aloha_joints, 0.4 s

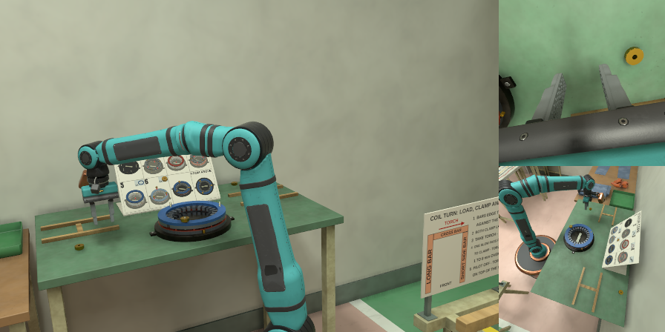R joints -34 5 95 0 80 44, 600 358 99, 0 -1 -100, 17 99 -1, 43. Base. Camera -961 764 641, 82 -52 -24, -55 -84 -5
[-0.589, 0.089, 1.659, -0.005, 1.398, 0.760, 0.39, 0.000, 0.000, 0.000]

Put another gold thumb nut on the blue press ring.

[-0.648, 0.214, 1.569, 0.003, 1.355, 0.084, 0.39, 0.000, 0.000, 0.000]
